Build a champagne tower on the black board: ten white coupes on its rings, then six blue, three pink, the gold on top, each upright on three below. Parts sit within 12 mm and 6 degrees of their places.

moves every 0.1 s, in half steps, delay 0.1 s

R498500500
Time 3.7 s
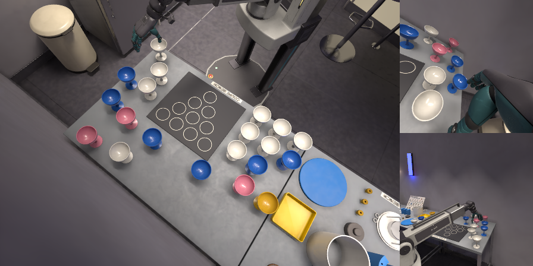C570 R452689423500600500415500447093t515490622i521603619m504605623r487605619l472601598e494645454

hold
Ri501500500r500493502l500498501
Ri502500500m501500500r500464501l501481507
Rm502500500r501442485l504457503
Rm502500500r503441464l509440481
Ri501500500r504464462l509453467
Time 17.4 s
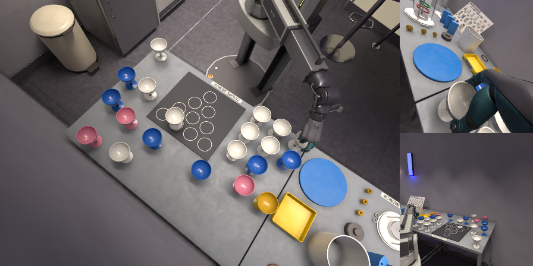C570 R635713321500600500490500401081t515499622i524596621m506594623r492530573l483531564e628665374

R482398500t500513500m500492500r500499496l501500496
R469394501r500499496l501500496
R455398502r500499496l500500497
R437410504500500498500r500499496l500500497
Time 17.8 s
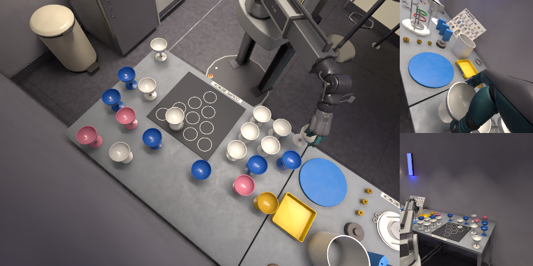C570 R629691321500600500490500401081t515499622i524596621m506594623r492528568l484531559e623646374

R423426505
R408444509r500500497
R396462514
R391476515
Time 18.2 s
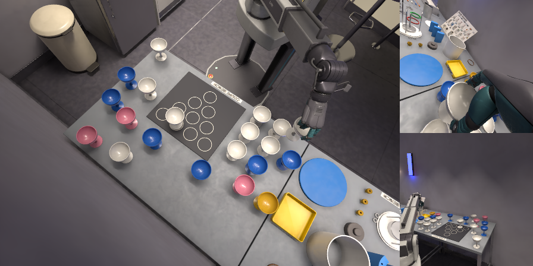C570 R611679323501600500490500401081t515499622i524596621m506594623r492528565l483531557e607636376

R389488515
R387498518
R386508522
R388518524
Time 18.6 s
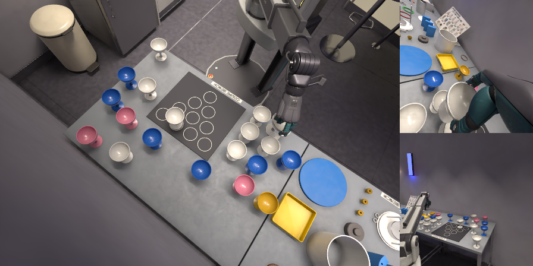C570 R587678327501600500490500401081t515499622i524596621m506594623r492528565l483531556e587635379

R390524523500502500500
R392528523
R393532525
R395534526498500500500
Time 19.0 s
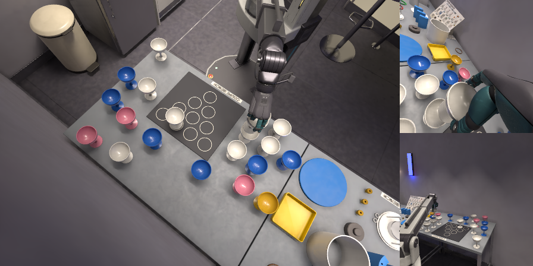C570 R564684332502600500489500401081t515499622i524596621m506594623r492528565l483531556e568641384

R396532528
R397532532500500500500
R397530536
R400534539
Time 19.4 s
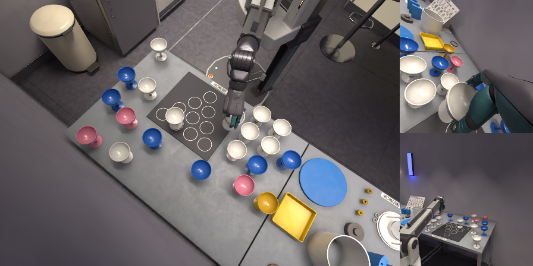C570 R543691338502600499489499401081t515499622i524596621m506594623r492528565l483531556e549647390

R403538541
R403538543500500500500
R404538545
R406542546
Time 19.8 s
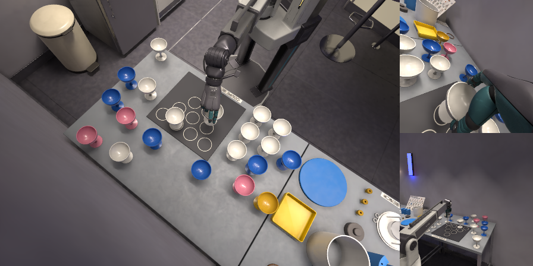C570 R522700347502600499490499401081t515499622i524596621m506594623r492528565l483531556e532654398

R412544545
R428542537500502500500
R449536526
R471526515500500500500
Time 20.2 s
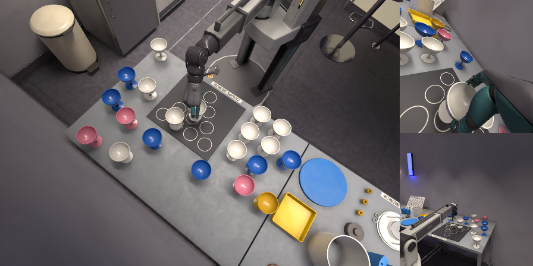C570 R507709355503600498489499401081t515499622i524596621m506594623r492528565l483531556e519662404

R487516505
hold
hold
hold
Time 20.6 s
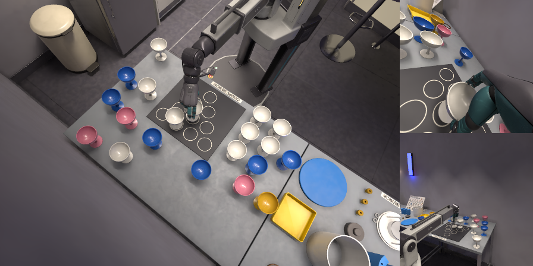C570 R506711355502600498489499401081t515499622i524596621m506594623r492528565l483531556e518664405

hold
hold
R500500502
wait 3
R498510500500500498500
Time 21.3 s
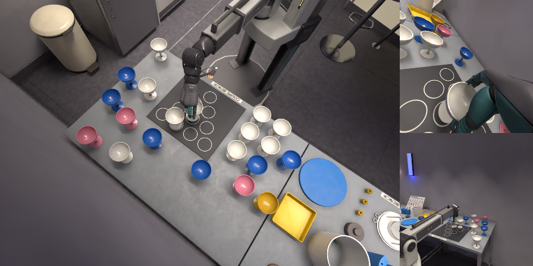C570 R506711355502600498489499401081t515499622i524596621m506594623r492528565l483531556e518664405

R498522500499500496500
R498530500499500496500
R498532500t500510500i500497501m500494500
R498524500t500503500i500499500m500498500
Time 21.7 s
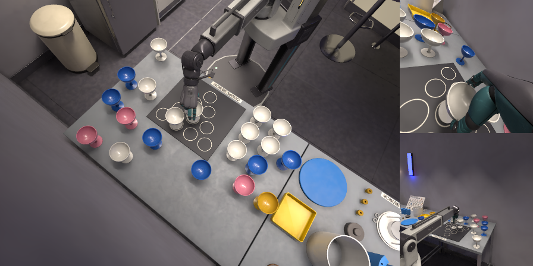C570 R506716355504600498489499401081t515499622i524596621m506594623r492528565l483531556e518667405

R498512500t500499500i500501500m500501500r500501500
R498504500r500500499
Rt500499500m500501500r500499500
Rt500499500i500501500r500499500
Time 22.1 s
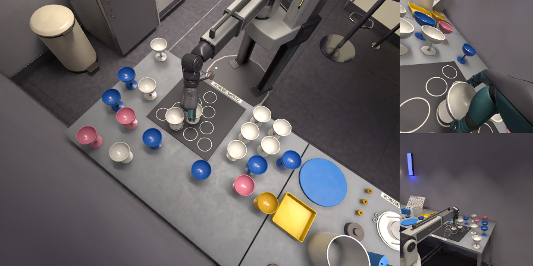C570 R506719355504600498489498401085t515497622i524598621m506596623r492527565l483531557e518670405

Rt500497500i500503499m500503500
Rt500493500i500506498m500507500r500501502l500499503
Rt500495500i500504499r499503507l499500505
Rt500498500i500501500r499502507l499501510
R499494502l499501507
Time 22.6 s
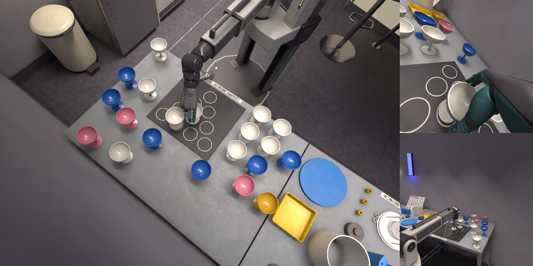C570 R506719355504600498489499401093t515492622i524603619m506603623r492530572l483531562e518670405

R500484502r500501503
R512472499t500498500i500501500m500502500r500501503l500501502
R530460495t500498500r500501503l500501502
R551456490r500501503l500501505
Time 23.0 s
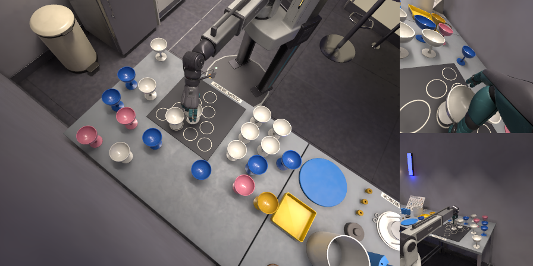C570 R509713355504600498489499401093t515490622i524603619m506604623r492531576l482532567e520666405

R573460485
R588472480500500502500l500500502
R597482476l500500501
R598490473
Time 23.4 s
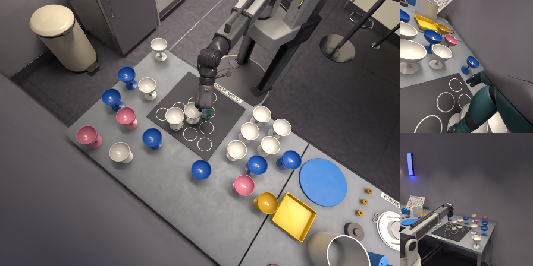C570 R528707350503600498489499401093t515490622i524603619m506605623r492531578l482532570e537660402

R594494472502500500500
R593498468
R595502466500498500500
R594504462
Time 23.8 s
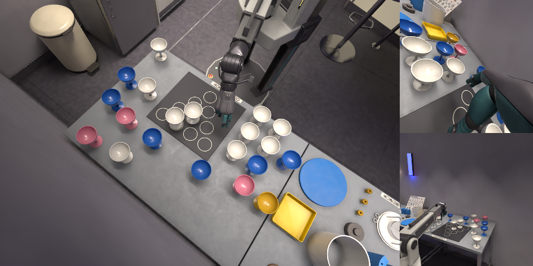C570 R548707344502600499489500401093t515490622i524603619m506605623r492531578l482532570e554660396

R593504458500500500500
R591506457500500502500
R592510452
R589510449
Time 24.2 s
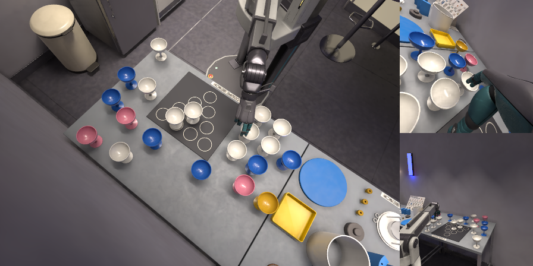C570 R566708336501600500489500401093t515490622i524603619m506605623r492531578l482532570e568660389

R586508447500500500500
R582506444
R580510438
R569512443500500500500
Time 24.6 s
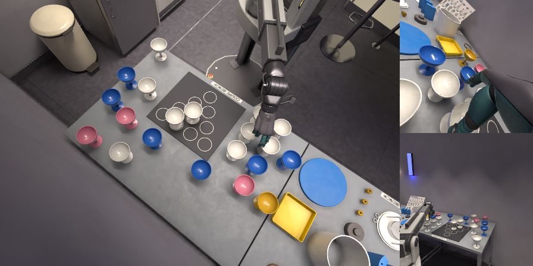C570 R585710324500600500489500401093t515490622i524603619m506605623r492531578l482532570e584662378

R553514453
R534512470
R515508486
R503504497
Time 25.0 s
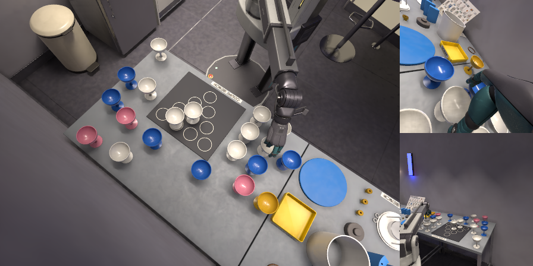C570 R596713315500600501489501401093t515490622i524603619m506605623r492531578l482532570e595664368

hold
hold
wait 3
R496498499
hold
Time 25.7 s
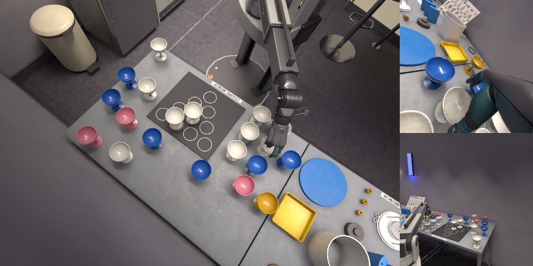C570 R596713314500600500489500401093t515490622i524603619m506605623r492531578l482532570e595665368

hold
hold
R497512503
R495524505t500502500i500499500m500498500
R495528505t500504501i499498501l501500500
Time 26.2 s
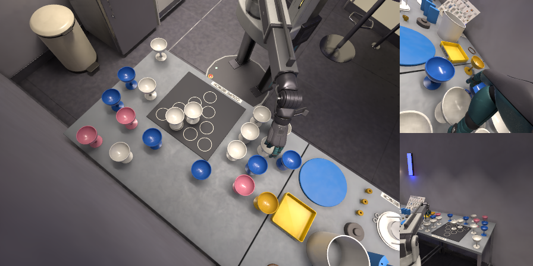C570 R596715315500600500489500401093t515490622i524603619m506605623r492531578l482532570e595667368

R497528503t500508502i499497501m500496501r500499496l501500497
R497520503t500502500i500499501m500498500r499500500l500500501
R496510501t500504499i500497501m500495500r500500501
Rt500505499i500494502m500493500
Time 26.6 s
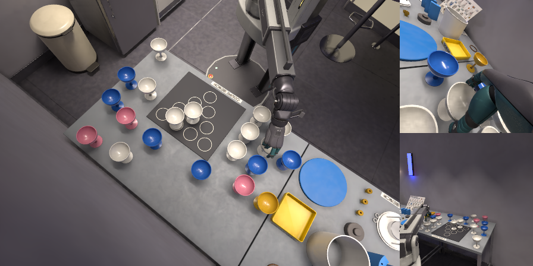C570 R596720315500600500489500401090t515495623i524601620m506601623r491531577l482532570e595671368

R498500500t500509499i500491502m500490499
Rt500499500i500501500m500496500
Rt500501500i500501500m500501500
Rt500506501i500497501m500499501r500500498l501500499
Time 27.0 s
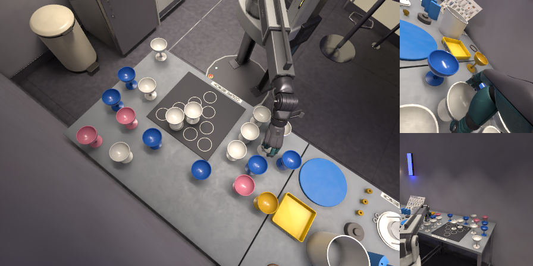C570 R596720315500600500489500401085t515497622i524599621m506595623r492531579l481532571e595671368

R498492500t500511501i500494502m500496500r500499496l502499496
R496482501m500495500
R496464501500504500500r500499496l502499496
R496444501500508500500r500499496l502500496
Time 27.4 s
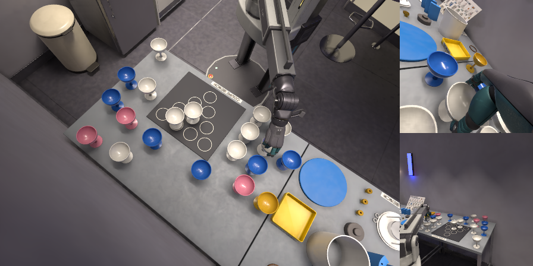C570 R595716315500600500488500401082t515498622i524597621m506594623r492530575l483531567e595667369

R498420500500514500500t501510501r500499496l501499496
R494402499500518500500i499496501r500499496l501499496
R484396502500518500500r500499496l501499496
R468400503500518500500r500499496
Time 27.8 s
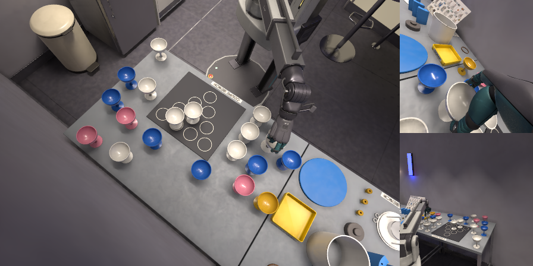C570 R594697315500600500477500403082t515498622i524597621m506594623r492529570l484530561e596651368

R441420510500520500500r500499496
R417442515500520498500r500499496l500501499
R402468521500518498500
R397488524500518500500
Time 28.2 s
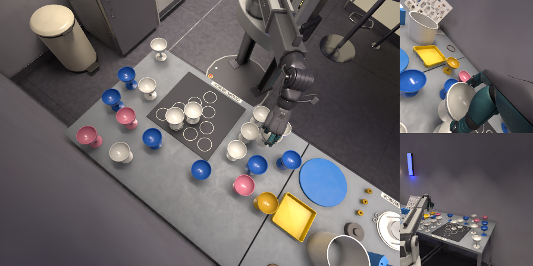C570 R579684318501600500463500407082t515498622i523597621m506594623r492528567l484530558e586640370

R396506520499520502500r500500497l500501499
R395516518498520500500
R394524520500518500500
R392526523500518500500
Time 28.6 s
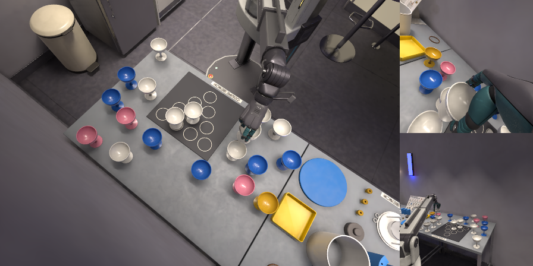C570 R557687322501600499450500413082t515498622i523597621m506594623r492528565l483531557e571643373

R395524524500520500500r499501498
R396522522500520500500
R396522520500518502500
R393524518499518502500
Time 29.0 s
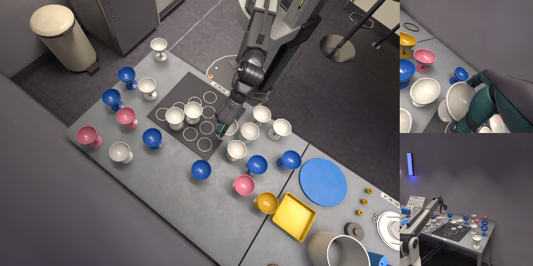C570 R535692327501600499439500421082t515498622i523597621m506594623r492529564l483531557e555647376

R394526520498520500500
R396532520500520500500
R400540519500520500500
R409548517500518500500
